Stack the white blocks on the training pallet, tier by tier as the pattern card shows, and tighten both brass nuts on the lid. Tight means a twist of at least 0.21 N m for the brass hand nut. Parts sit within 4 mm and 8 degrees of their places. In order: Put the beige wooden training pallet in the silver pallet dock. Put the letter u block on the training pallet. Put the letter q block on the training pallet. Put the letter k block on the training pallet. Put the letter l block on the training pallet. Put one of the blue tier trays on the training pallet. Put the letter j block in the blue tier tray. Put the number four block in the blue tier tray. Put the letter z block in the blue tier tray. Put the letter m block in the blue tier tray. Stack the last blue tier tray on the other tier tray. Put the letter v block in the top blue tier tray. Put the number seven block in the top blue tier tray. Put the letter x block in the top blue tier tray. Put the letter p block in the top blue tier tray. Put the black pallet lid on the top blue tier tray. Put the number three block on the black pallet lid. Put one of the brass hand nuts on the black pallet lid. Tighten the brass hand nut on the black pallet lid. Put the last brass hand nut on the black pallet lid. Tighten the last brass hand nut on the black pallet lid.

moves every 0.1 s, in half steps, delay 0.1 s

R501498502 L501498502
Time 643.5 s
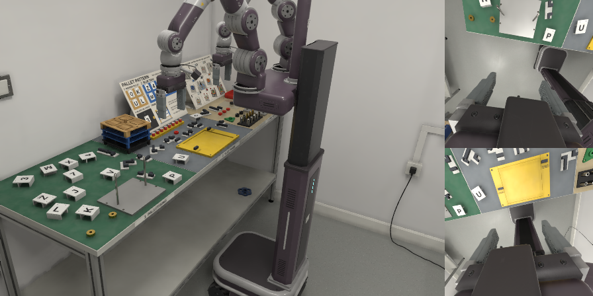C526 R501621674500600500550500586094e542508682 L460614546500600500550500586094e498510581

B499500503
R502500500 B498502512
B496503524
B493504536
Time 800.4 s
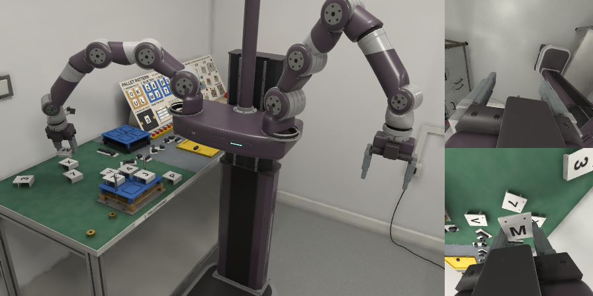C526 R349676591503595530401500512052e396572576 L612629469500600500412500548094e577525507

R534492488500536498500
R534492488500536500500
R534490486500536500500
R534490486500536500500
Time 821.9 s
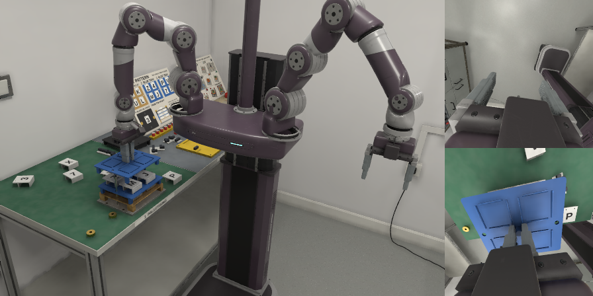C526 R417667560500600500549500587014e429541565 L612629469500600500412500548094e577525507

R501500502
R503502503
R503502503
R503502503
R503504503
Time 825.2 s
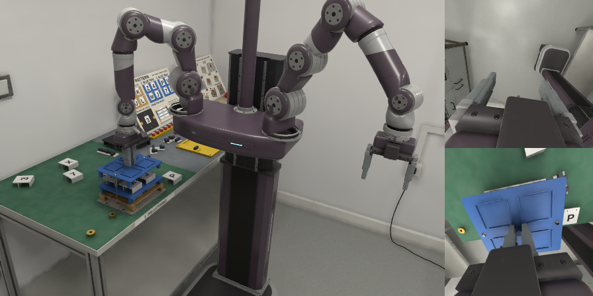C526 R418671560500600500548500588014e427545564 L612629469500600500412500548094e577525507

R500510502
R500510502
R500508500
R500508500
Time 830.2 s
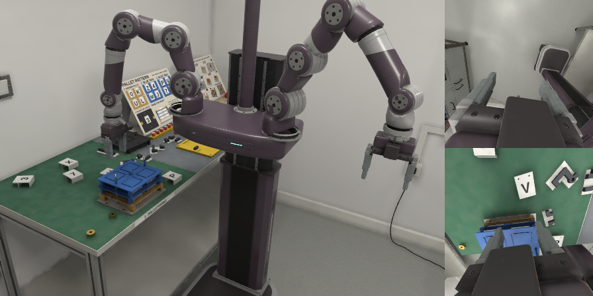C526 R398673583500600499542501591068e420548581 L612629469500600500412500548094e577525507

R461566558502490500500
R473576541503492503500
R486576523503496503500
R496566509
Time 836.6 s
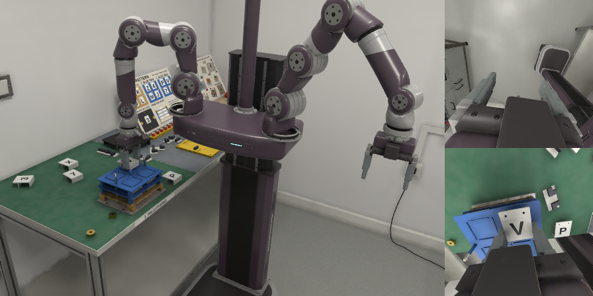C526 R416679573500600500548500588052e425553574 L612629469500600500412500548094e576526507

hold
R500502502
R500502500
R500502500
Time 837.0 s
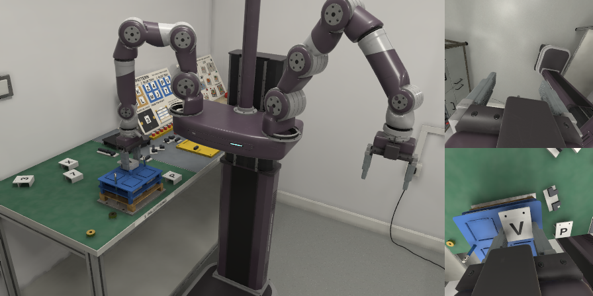C526 R416680573500600500548500588052e425553574 L612629469500600500412500548094e576526507

R498502500
R498502501
R500500502
hold
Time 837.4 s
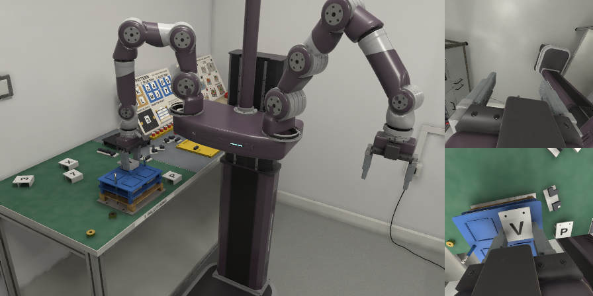C526 R416680573500600500548500588052e425554574 L612629469500600500412500548094e576526507

hold
R498500500
hold
hold
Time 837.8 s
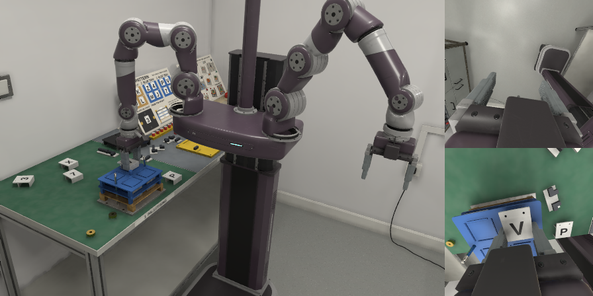C526 R416680573500600500548500587052e425554574 L612629469500600500412500548094e576526507

R498500500500500500514
R498500501500500500510
hold
hold
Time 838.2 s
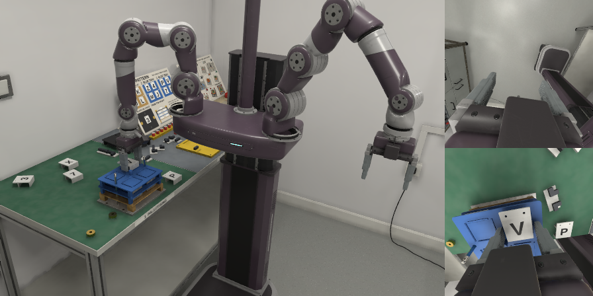C526 R416680573500600500548500587062e425554574 L612629469500600500412500548094e576526507

R500498500
R500492500
R500484500
R500472500
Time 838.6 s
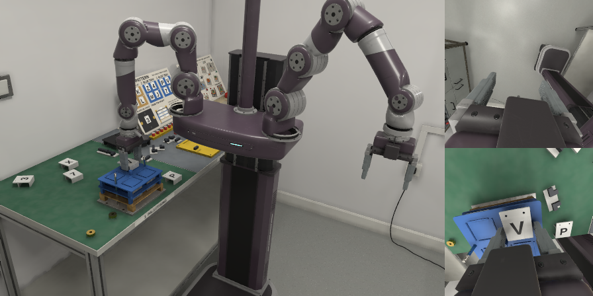C526 R416679573500600500548500587062e426552574 L612629469500600500412500548094e576526507

R500462502
R500456502
R500460500
R500470500
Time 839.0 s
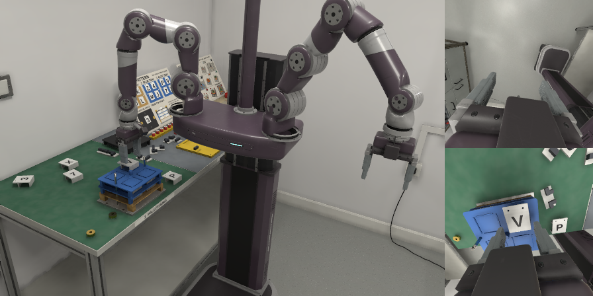C526 R416671573500600500548500588062e430546575 L612629469500600500412500548094e576526507

R500482500
hold
hold
R500500502500500500506e490498499 Le505492495
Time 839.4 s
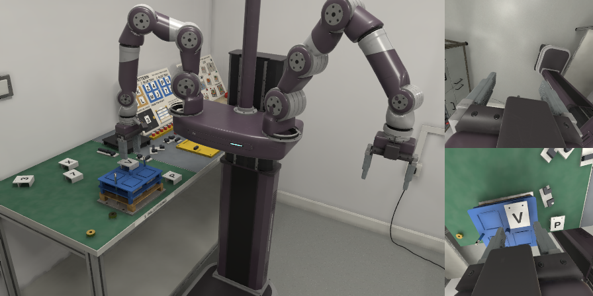C526 R416668573500600500548500588062e433543575 L612629469500600500412500548094e576526507

R493500502
R483502504
R467504508
R451504513
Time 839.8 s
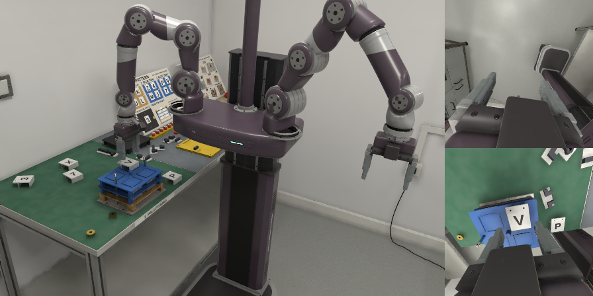C526 R414668573500600500548500588068e430543575 L612629469500600500412500548094e577525507

R434506516
R419508519500502500500
R408510522500504500500
R401510525500506500500
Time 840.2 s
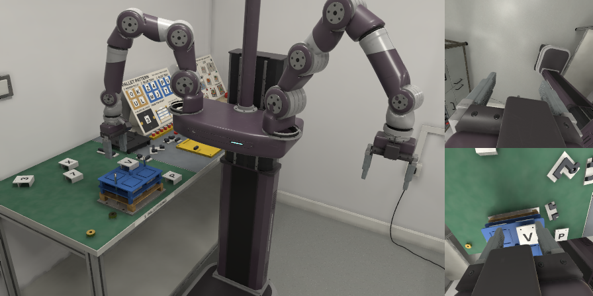C526 R399670577500600500549500587068e424546578 L612629469500600500412500548094e577525507

R397510524502508500500
R397510524501508502500
R399512524500510502500
R401516523500510502500
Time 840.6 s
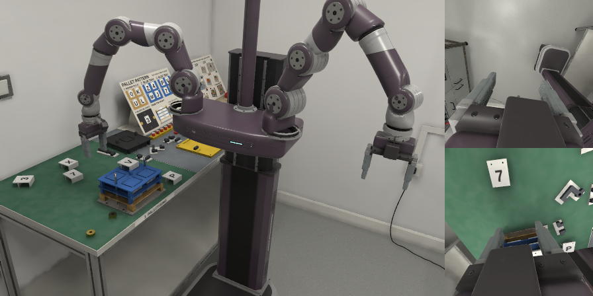C526 R377672582501600500554500584068e413554581 L612629469500600500412500548094e577525507

R408532522501508502500
R418550521501506502500
R439568513501506502500
R457576508
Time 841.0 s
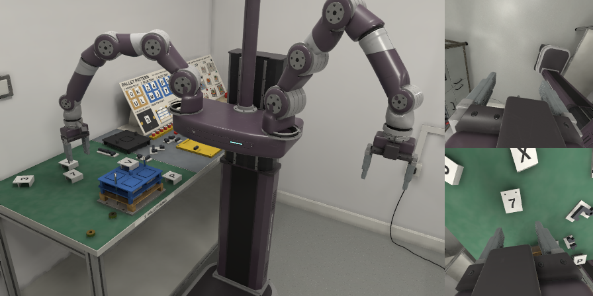C526 R358681587501600500559499581068e402567584 L612629470500600500412500548094e577525507

R476572504
R489560503
R496548501
R498540501
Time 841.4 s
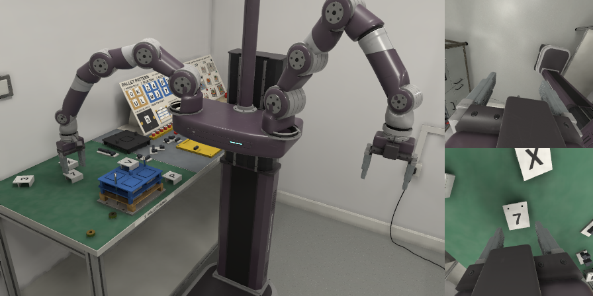C526 R353695588501600500560499580068e396582585 L612629469500600500412500548094e577525507

R500534500500500502500
R500528500
R500522500
R500516500
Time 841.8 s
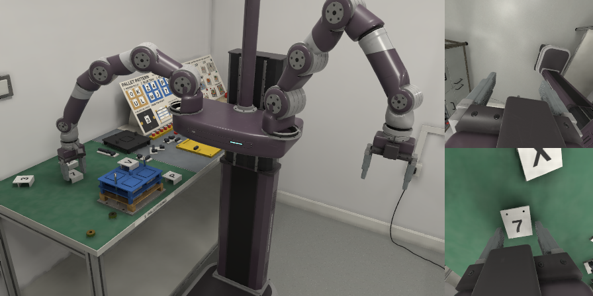C526 R353703588500600500560500580068e395589585 L612629470500600500412500548094e577525507

R502510500
R502506500
hold
hold
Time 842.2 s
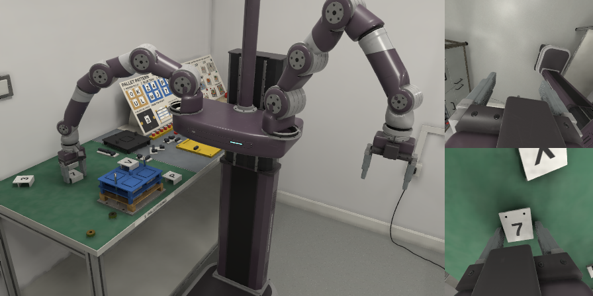C526 R353705588500600500560500580068e395592585 L612629470500600500412500548094e577525507

R502498500500500500460
R502498500500500500460
R500498500500500500460
R500498500500500500490
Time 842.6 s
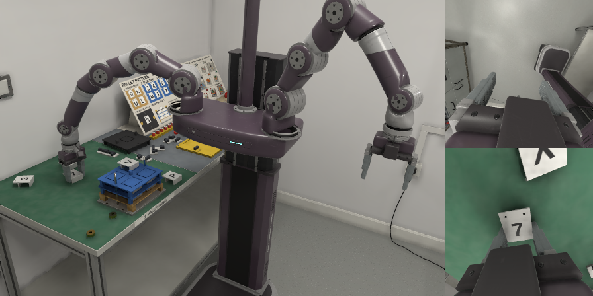C526 R353705588500600500560500580052e395592585 L612629470500600500412500548094e577525507

R502498500500500500490
R502498500500500500490
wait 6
R502498500
hold
hold
R502496500
R502494500
R502490500
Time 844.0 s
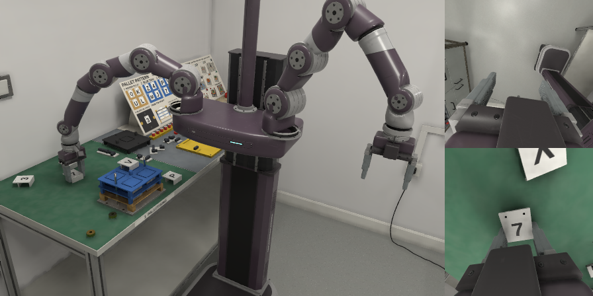C526 R353705588500600500560500580052e395591585 L612629470500600500412500548094e577525507

R502486500
R502480500
R500474500
R500462500
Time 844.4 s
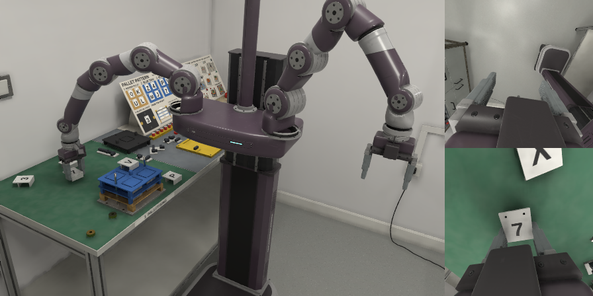C526 R354702588500600500560500580052e395589585 L612629470500600500412500548094e577525507

R502450500
R506436500
R514424495
R528422486
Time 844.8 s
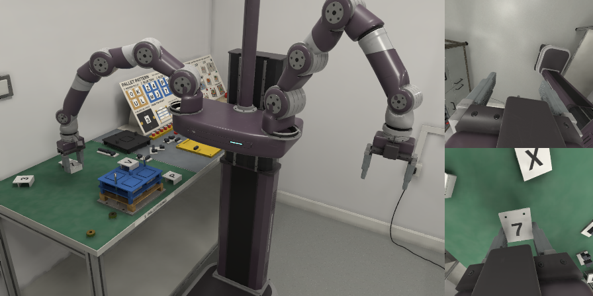C526 R354692588500600500560500580052e397580585 L612629470500600500412500548094e577525507

R543426478500498498500
R559436470500494498500
R571448464499494498500
R578460462499494498500
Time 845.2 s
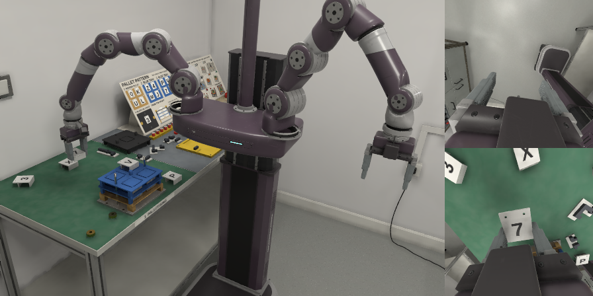C526 R364675583499600501558500582052e407560581 L612629470500600500412500548094e577525507

R580470460499494498500
R581474458500492498500
R581476458500492498500
R581480457499494498500
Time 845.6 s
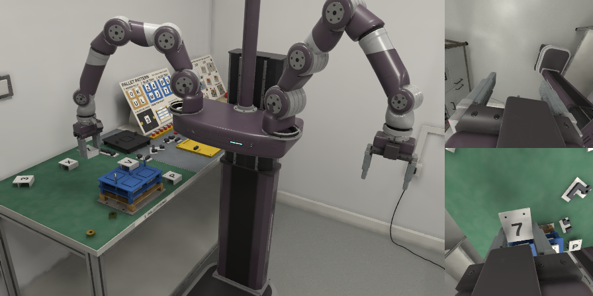C526 R381669574499600501554500584052e417550575 L612629469500600500412500548094e577525507

R582482455499494498500
R580486452499494498500
R581490450499494498500
R579492450e547484471
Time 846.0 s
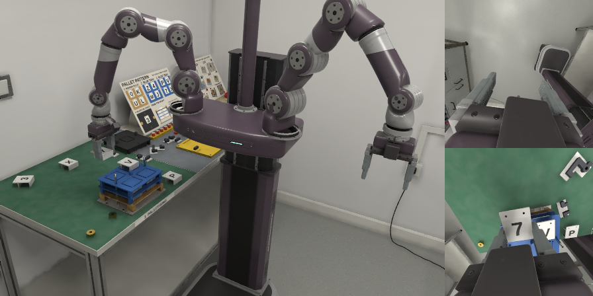C526 R396665565499600500550500586052e424545571 L612629469500600500412500548094e577525507

R579494450
R579496448499498498500
R575500449
R565512455
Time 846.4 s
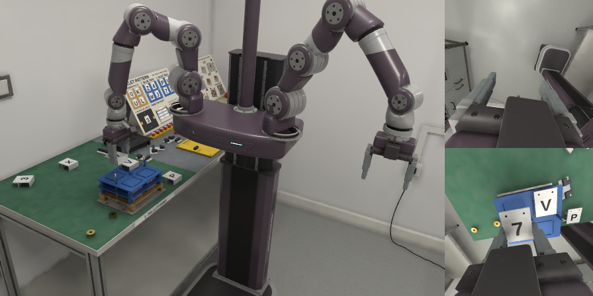C526 R412664554500600501549500587052e434541564 L612629469500600500412500548094e577525507

R554524464
R533534477
R513540489498500500500
R503536497
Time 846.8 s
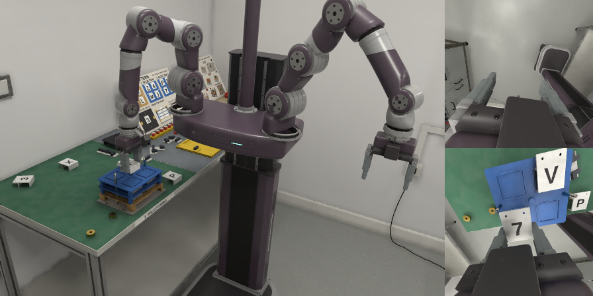C526 R424670546500600500548499588052e436546555 L612629469500600500412500548094e577525507

R500526500
R501518502e499518498 Le500498500
R500514502
R500508502e505510503 Le500498500
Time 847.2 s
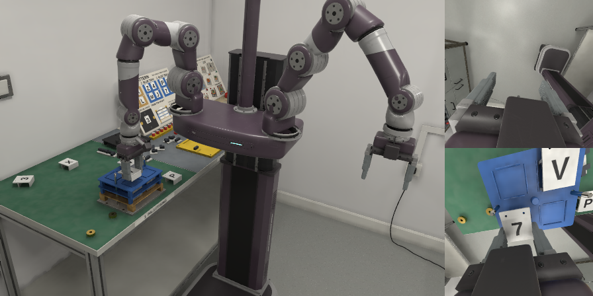C526 R424675545500600500548500588052e434549554 L612629469500600500412500548094e577525507

R500504500
hold
R500500502
hold
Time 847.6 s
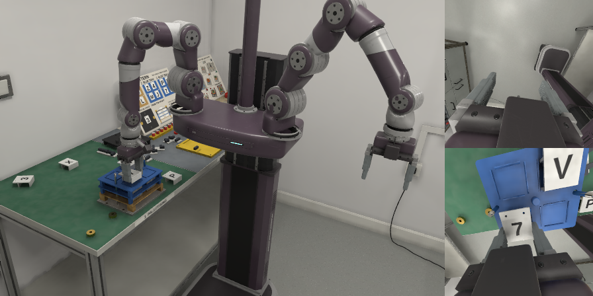C526 R424676545500600500548500588052e435551554 L612629469500600500412500548094e577525507

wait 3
R498500501
hold
hold
R500500502
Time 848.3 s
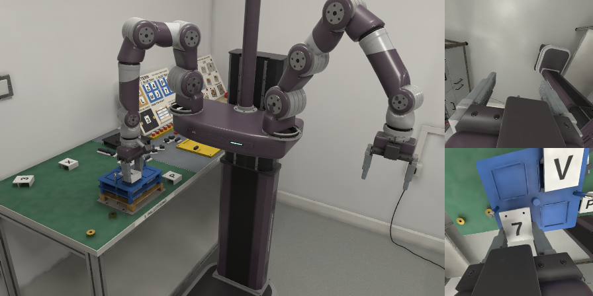C526 R424677545500600500548500588052e435551554 L612629469500600500412500548094e577525507

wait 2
R499500504501500502500
R499502504504498507500e519504505 Le500498500
R499502504504498509500
R499502504504498509500
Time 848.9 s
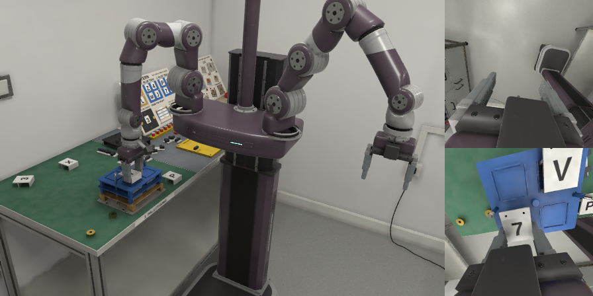C526 R424677546496600502547500588052e438552555 L612629469500600500412500548094e577525507

R500502502502498507500
R500504502e508506500
R500508502
R500510502
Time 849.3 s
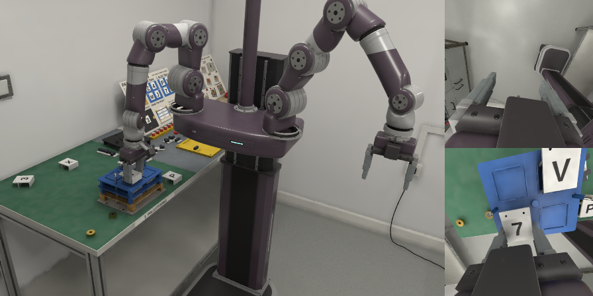C526 R424678546493600503547500588052e442554557 L612629469500600500412500548094e577524507

R500510502
hold
R500502502
R500502500e498502493
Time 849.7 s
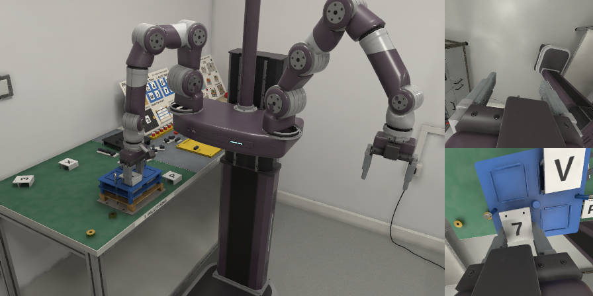C526 R424680546493600503547500588052e441555556 L612629469500600500412500548094e577524506

R500504500
hold
hold
R500500502
hold
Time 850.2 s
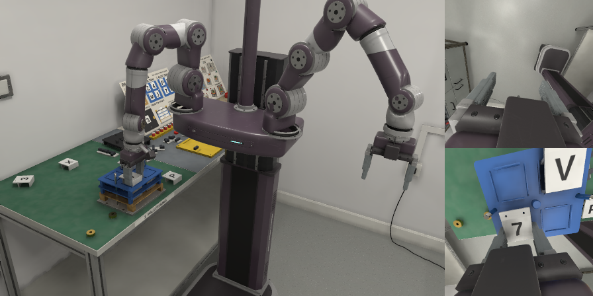C526 R424680546493600503547500588052e441555556 L612629469500600500412500548094e577524506

hold
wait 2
R498500501500500500514
R498500501500500500510
hold
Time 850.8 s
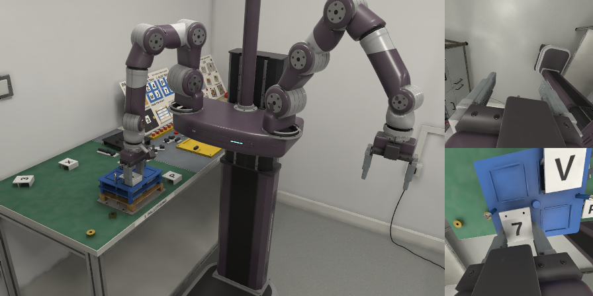C526 R424680546493600503547500588063e441555556 L612629469500600500412500548094e577524506

hold
hold
R500494502
R500490502
R500482500
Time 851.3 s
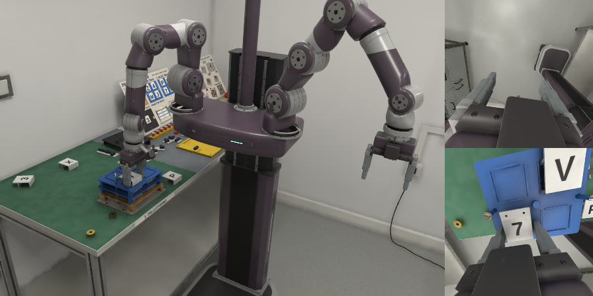C526 R424680546493600503547500588062e441555556 L612629469500600500412500548094e577524506

R500472500
R498460501
R498454501
R498458501
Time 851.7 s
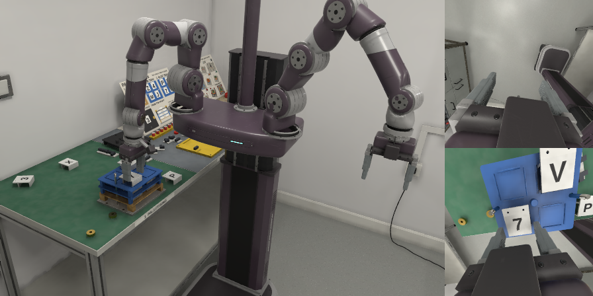C526 R424672546493600503547500588062e442547557 L612629469500600500412500548094e577524506

R500466502
R500476502
R500484502
R500492502
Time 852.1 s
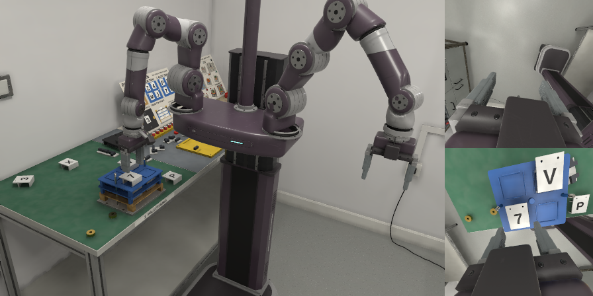C526 R424666546493600503547501588062e443542558 L612629469500600500412500548094e577524506

hold
hold
R490500508500500500506
R480498515
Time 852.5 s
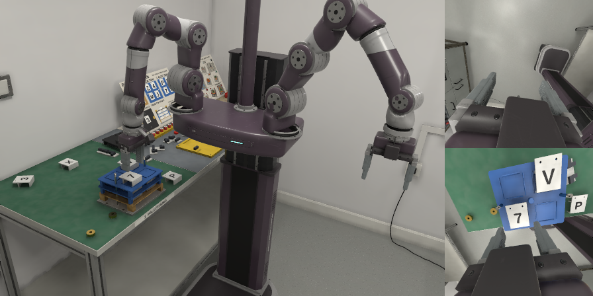C526 R424665546493600503547500588062e443541558 L612629469500600500412500548094e577524506

R465498526
R449500539
R433500551
R423500561
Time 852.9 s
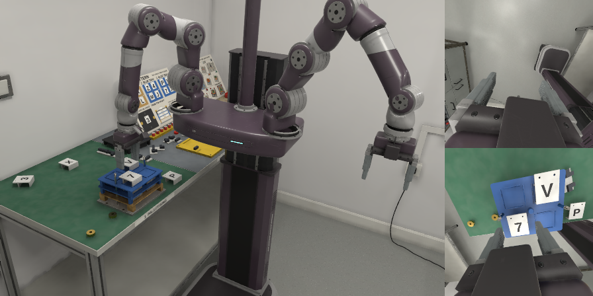C526 R415665553494600503547500588068e434541562 L612629469500600500412500548094e577524506

R415502565
R414502565500500498500
R415504565
R415508565500500498500
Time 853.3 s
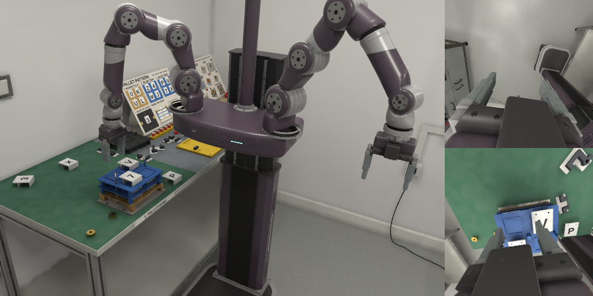C526 R400666565495600502546500589068e421541568 L612629469500600500412500548094e577524506

R415512565
R417514566500500500500
R417516566500500498500
R417518566500498498500
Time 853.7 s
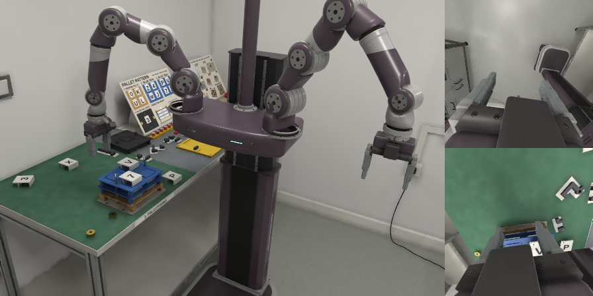C526 R383669578497600502546500589068e409546578 L612629469500600500412500548094e577524506

R419522566
R422522565500500500500
R420524564499500498500
R420524564
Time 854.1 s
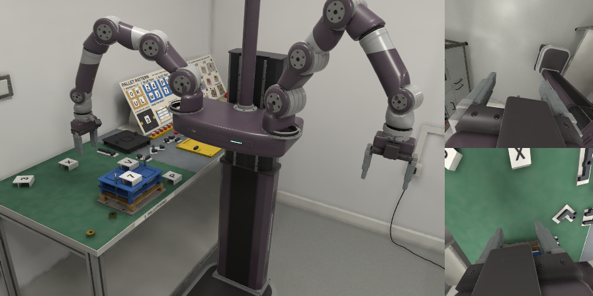C526 R366674592499600501546500589068e401556588 L612629470500600500412500548094e577524506

R420524564500500500500
R420526562
R428540556
R440554549
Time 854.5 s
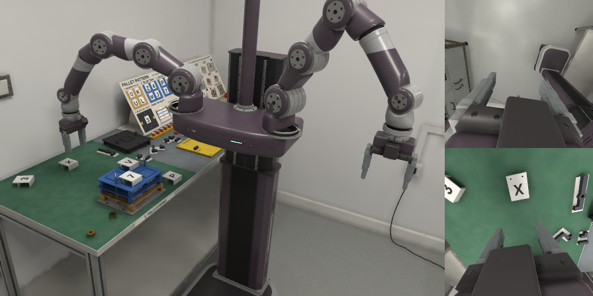C526 R349679606501600499546500589068e395571596 L612629470500600500412500548094e577524506

R461562533
R477562517
R490556508
R497546503
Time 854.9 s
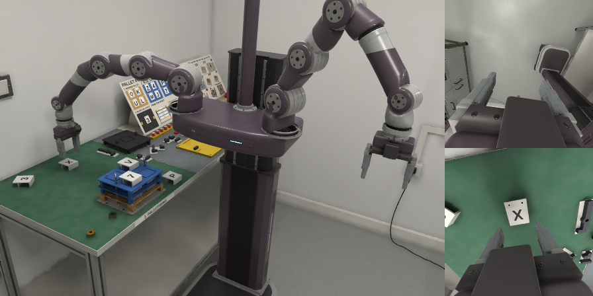C526 R340692614501600500545500589068e391590600 L612629470500600500412500548094e577524506

R500538500
R500532498
R502528499
R502522500
